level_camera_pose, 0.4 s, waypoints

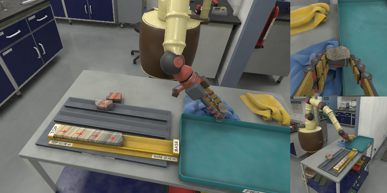R 302 506 492, 72 68 -13, -18 -1 -98, 47. Base. Camera 583, 2 67 74, 100 -3 0
R576626373572568487482499402047 B500500500

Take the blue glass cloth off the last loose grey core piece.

R576628373572568487482500402044
